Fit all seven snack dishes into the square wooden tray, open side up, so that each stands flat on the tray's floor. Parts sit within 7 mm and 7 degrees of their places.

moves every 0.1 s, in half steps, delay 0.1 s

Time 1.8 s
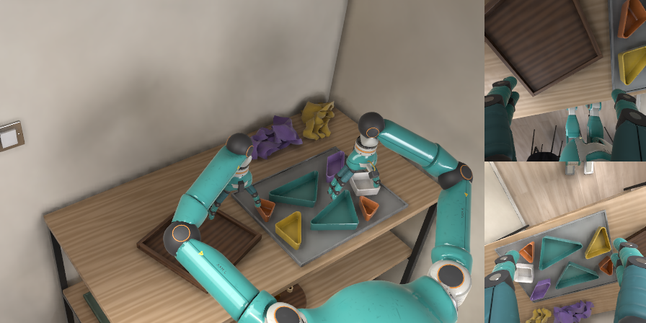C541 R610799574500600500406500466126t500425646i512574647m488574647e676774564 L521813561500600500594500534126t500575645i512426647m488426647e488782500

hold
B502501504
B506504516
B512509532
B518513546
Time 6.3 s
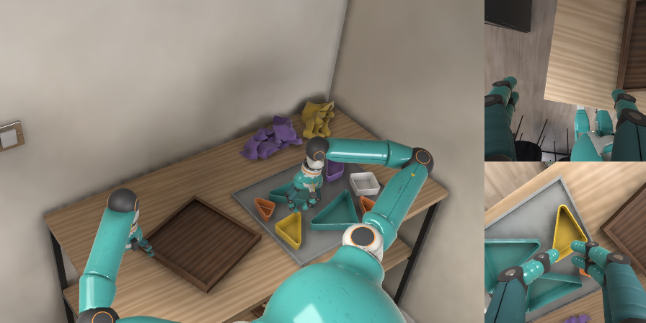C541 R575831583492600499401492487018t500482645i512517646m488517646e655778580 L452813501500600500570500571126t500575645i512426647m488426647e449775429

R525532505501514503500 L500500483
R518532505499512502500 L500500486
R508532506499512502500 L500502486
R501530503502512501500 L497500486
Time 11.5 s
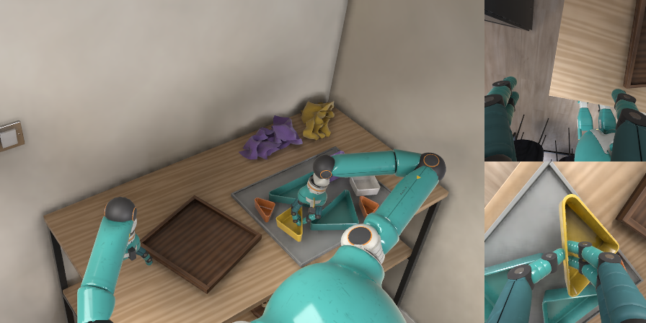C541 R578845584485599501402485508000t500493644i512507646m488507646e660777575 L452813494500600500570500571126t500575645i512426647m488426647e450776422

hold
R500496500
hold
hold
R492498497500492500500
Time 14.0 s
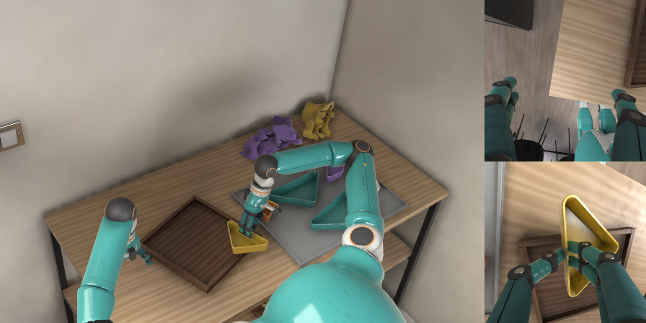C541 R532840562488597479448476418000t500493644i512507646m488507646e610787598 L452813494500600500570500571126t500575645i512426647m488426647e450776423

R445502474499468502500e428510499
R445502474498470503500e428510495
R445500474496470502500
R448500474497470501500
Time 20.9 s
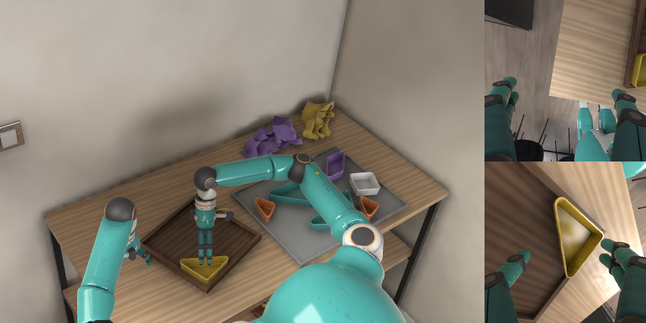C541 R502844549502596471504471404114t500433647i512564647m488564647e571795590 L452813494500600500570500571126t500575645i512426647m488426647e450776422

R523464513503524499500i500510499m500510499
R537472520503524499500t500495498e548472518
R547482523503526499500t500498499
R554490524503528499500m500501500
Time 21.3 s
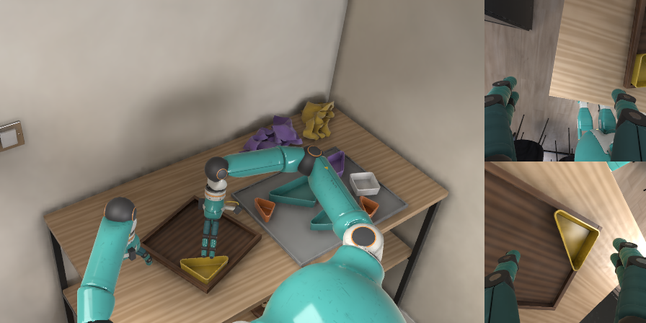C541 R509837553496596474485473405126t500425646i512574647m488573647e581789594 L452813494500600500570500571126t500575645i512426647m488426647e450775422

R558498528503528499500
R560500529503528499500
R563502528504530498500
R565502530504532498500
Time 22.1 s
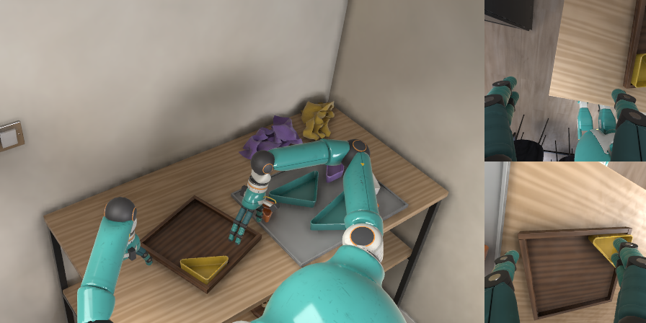C541 R537837566487598483442479421126t500425645i512574647m488574647e615785597 L452813494500600500570500571126t500575645i512426647m488426647e450776422

R571500531503534495500
R572500532503534495500
R571500534502536497500
R570502533502536497500
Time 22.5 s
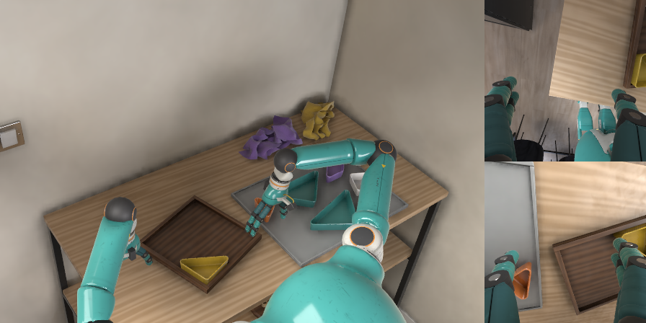C541 R554837574486598490420482442126t500425645i512574647m488574647e634782592 L452813494500600500570500571126t500575645i512426647m488426647e450776422

R570502533503534495500
R571500534502534494500
R574500534502536494500
R573502531501536496500
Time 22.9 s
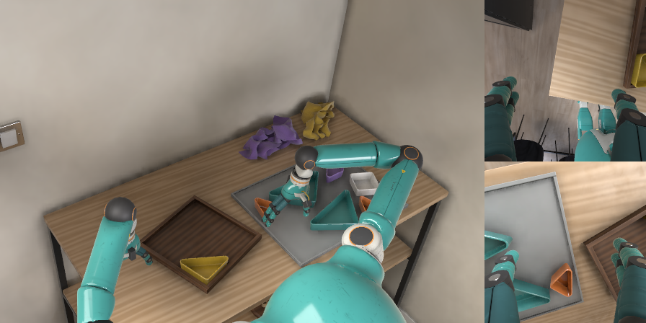C541 R568837580487599494408486462126t500425645i512574647m488574647e651779583 L452813494500600500570500571126t500575645i512426647m488426647e450776422

R569502530501536496500
R566500531502534494500
R563500531502534494500
R562500530501534496500e541496458
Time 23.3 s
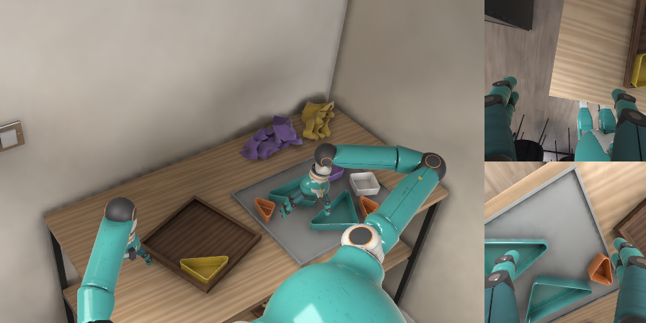C541 R583838587489599498401489488126t500425645i512574647m488574647e663776572 L452813494500600500570500571126t500575645i512426647m488426647e450776422

R562500530501534496500
R560500529501534496500
R558500525499532494500
R555500523499532494500
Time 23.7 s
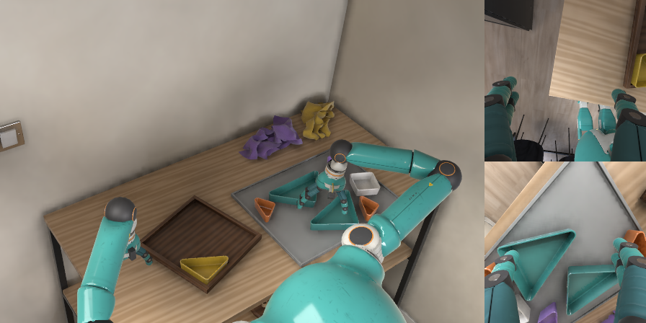C541 R597838593492600500401492514126t500425645i512574647m488574647e670775564 L452813494500600500570500571126t500575645i512426647m488426647e450775422

R552498523501530496500
R550498522501530496500
R547500520499530494500
R542502519498528496500
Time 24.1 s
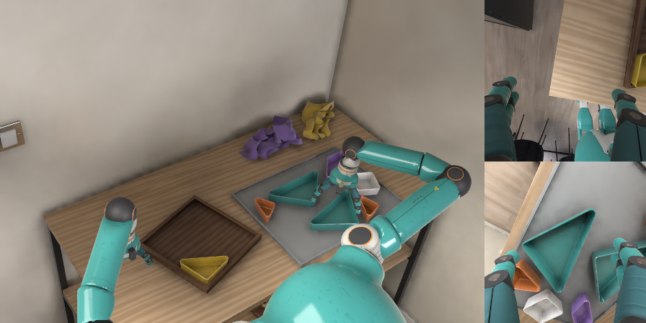C541 R608837598496600501407496537126t500425645i512574647m488574647e673773557 L452813494500600500570500571126t500575645i512426647m488426647e450775422

R536508518499526497500
R530516513499524497500e506502492
R519524508498524496500
R508528506498524496500
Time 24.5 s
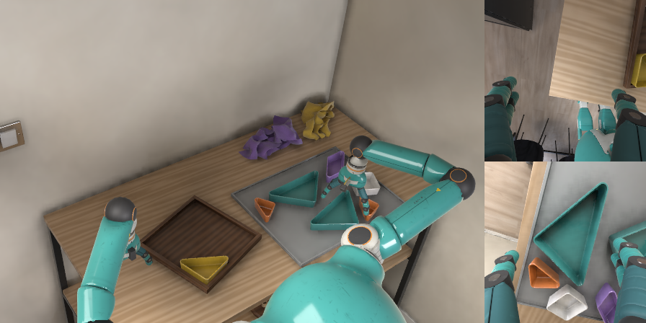C541 R615842601499600500417499556126t500425645i512574647m488574647e674773555 L452813494500600500570500571126t500575645i512426647m488426647e450775422

R503526502499522497500
R502520501499518497500
R500510500500510500500
hold
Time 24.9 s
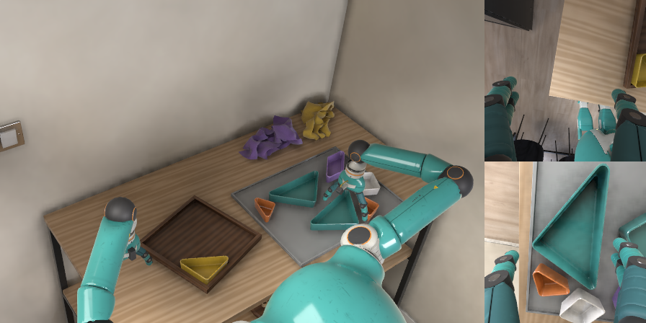C541 R615845602500600500424500565126t500425645i512574647m488574647e673772557 L452813494500600500570500571126t500575645i512426647m488426647e450775422

R500500500500500500500
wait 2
R498504499
R497510501
R499516502
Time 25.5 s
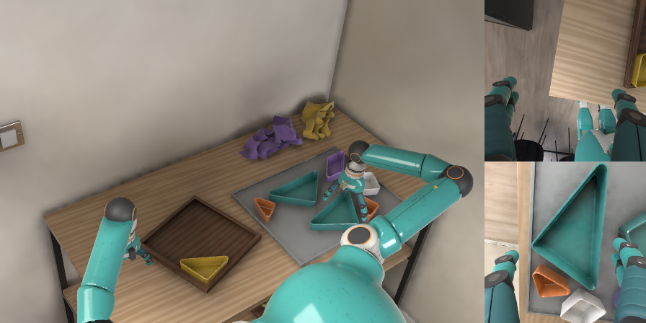C541 R615846602500600500424500565126t500425645i512574647m488574647e673772557 L452813494500600500570500571126t500575645i512426647m488426647e450775422

R499520502
R499522502
R499524502
R500524500498500499500
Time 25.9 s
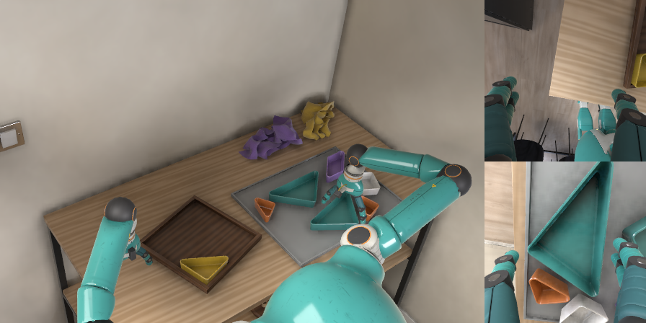C541 R615850602500600500424500565126t500425645i512574647m488574647e672772558 L452813494500600500570500571126t500575645i512426647m488426647e450775422

R500522500
R500518500
R500512500
R500506500
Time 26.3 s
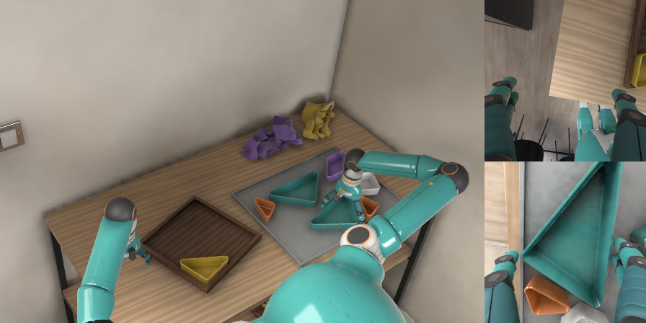C541 R615855602500600499424501565126t500425645i512574647m488574647e671772560 L452813494500600500570500571126t500575645i512426647m488426647e450775422

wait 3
Rt500505500i500495500m500495500
hold
Rt500505500i500495500m500495500
Rt500504500i500496500m500496500
Rt500504500i500500499m500495500
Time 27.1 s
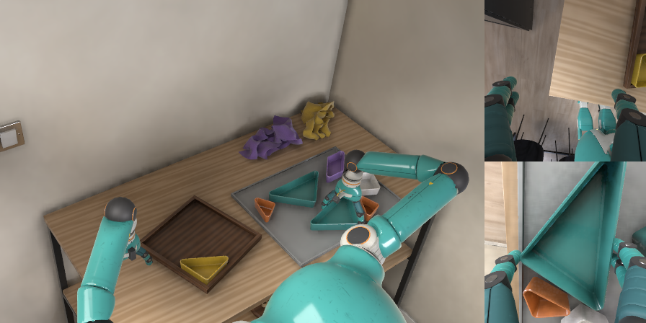C541 R615855602500600499424501565120t500431645i512568646m488568647e671772560 L452813494500600500570500571126t500575645i512426647m488426647e450775422

Rt500499500i500499500m500499500
Rt500511504i500490503m500491503
Rt500525504i500479504m500481504
Rt500535503i500472504m500473504
Rt500534503
Rt500534502i500472503m500472503
hold
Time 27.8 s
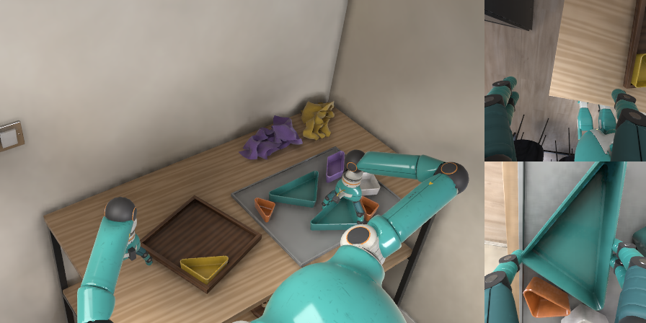C541 R615855602500600499424501565116t500433646i512566647m488566647e671772560 L452813494500600500570500571126t500575645i512426647m488426647e450775422

hold
R500494500
R500486500
R498476499
R498470499
R500466500e506504492
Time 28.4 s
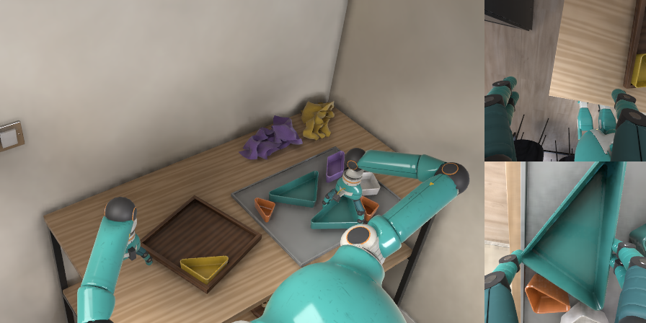C541 R615851602500600499424501565116t500433646i512566647m488566647e672772559 L452813494500600500570500571126t500575645i512426647m488426647e450775422

R499466502e507506493
R500468500
R500470500
R500478500
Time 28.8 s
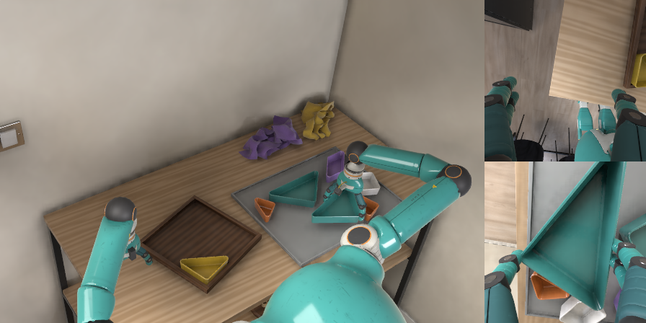C541 R615845602500600499424501565116t500433646i512566647m488566647e673773557 L452813494500600500570500571126t500575645i512426647m488426647e450775422

R500482500
hold
hold
hold
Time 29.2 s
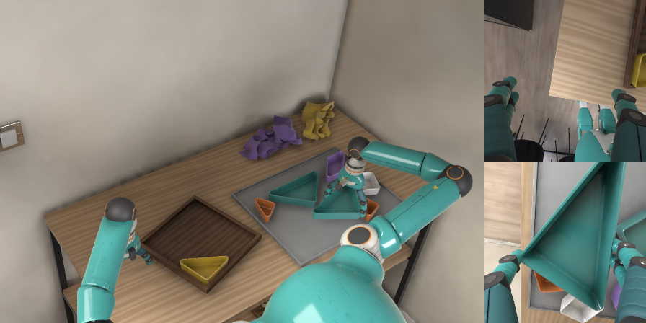C541 R615842602500600499424501565116t500433646i512566647m488566647e673772557 L452813494500600500570500571126t500575645i512426647m488426647e450776422

R489496498502506501500
R481492496502514501500
R472490495500518500500
R466492494500520500500
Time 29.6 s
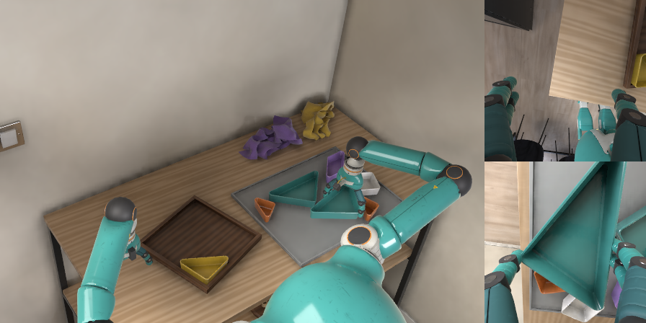C541 R611841601500600500430500571116t500433646i512566647m488566647e672772559 L452813494500600500570500571126t500575645i512426647m488426647e450776422

R460490492500520500500
R454488490500522500500
R446490490500522500500
R441492491500524500500
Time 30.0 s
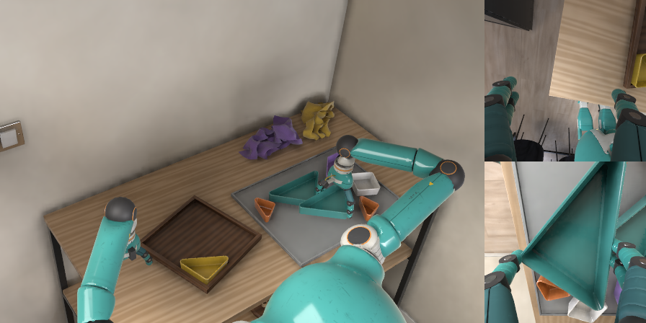C541 R602839600500600500441500581116t500433646i512566647m488566647e667773566 L452813494500600500570500571126t500575645i512426647m488426647e450776422

R436494490501526503500
R432496490501526503500
R429496488500526500500
R424498487500526500500
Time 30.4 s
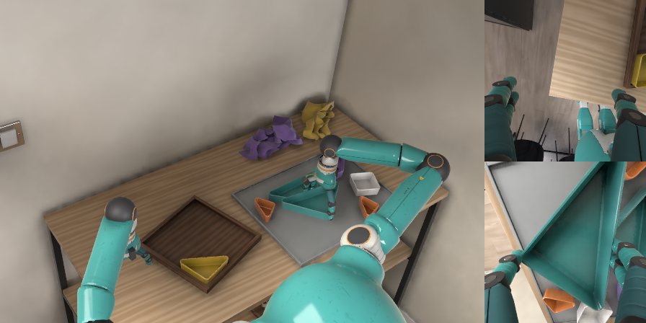C541 R588838598500600499458500591116t500433646i512566647m488566647e658777577 L452813494500600500570500571126t500575645i512426647m488426647e450776422

R421498487502528501500
R420498486502528501500
R419498488501528503500
R417498487500530500500e422520544
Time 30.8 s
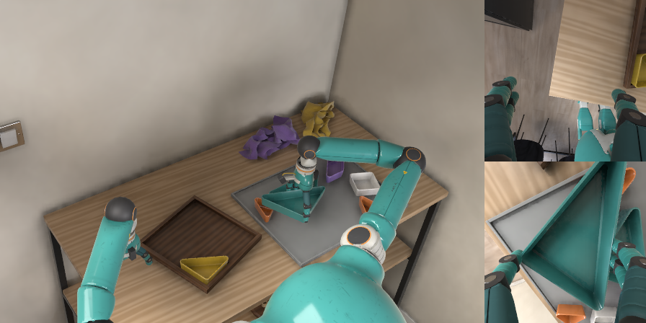C541 R570838595500600500478500597116t500433646i512566647m488566647e643783589 L452813494500600500570500571126t500575645i512426647m488426647e450776422

R415498486500530500500e416514537
R416498484502528501500
R418498485502528501500
R420496486502528501500
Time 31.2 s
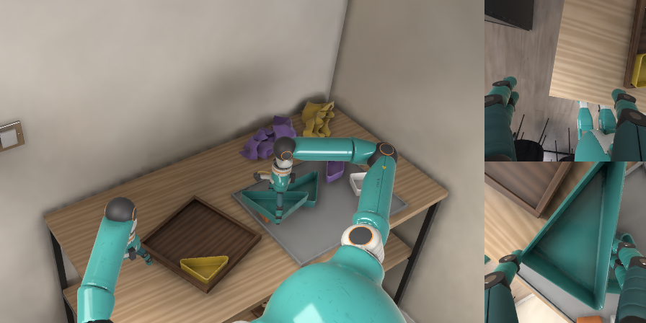C541 R552838592500600500500500600116t500433646i512566647m488566647e624786596 L452813494500600500570500571126t500575645i512426647m488426647e450775422

R420498486500528500500
R420498486499528502500
R422500486501528503500
R425500485502526501500
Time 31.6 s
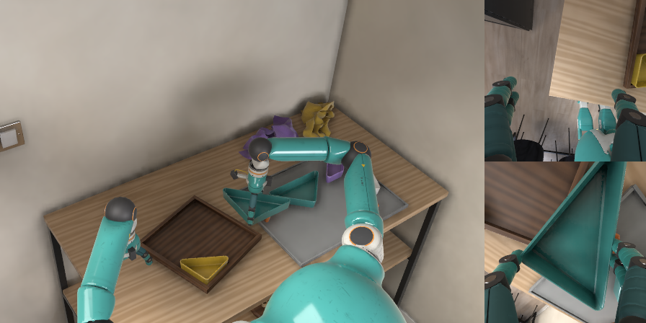C541 R534838589499600500522500597116t500433646i512566647m488566647e606789598 L452813494500600500570500571126t500575645i512426647m488426647e450775422

R427500486502524501500
R429500488502524501500
R435500489500524500500e436498488
R440500488500522500500e440498485
